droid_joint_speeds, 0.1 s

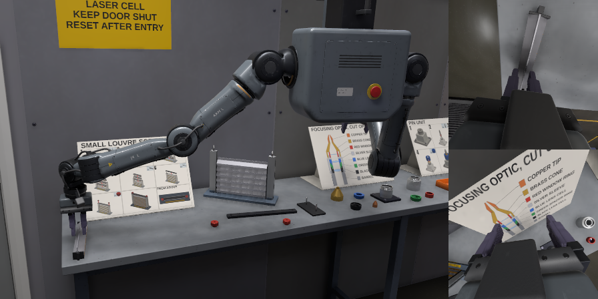R joints -1 -5 15 133 -16 -100 9, 455 -322 271, 52 -12 -85, -19 -98 3, 94. L joints -3 44 85 36 -32 -78 -49, 87 838 41, 0 0 -100, 10 -99 0, 22. Torso joints 549. Base. Camera -1164 620 643, 95 -20 -26, -20 -98 2

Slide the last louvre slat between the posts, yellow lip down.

[0.00, 0.00, 0.00, 0.00, 0.00, 0.00, 0.00, 0.00, 0.00, 0.00, 0.00, 0.00, 0.00, 0.00, 0.00, 1.00, 0.000, 0.000, 0.000, 0.00]
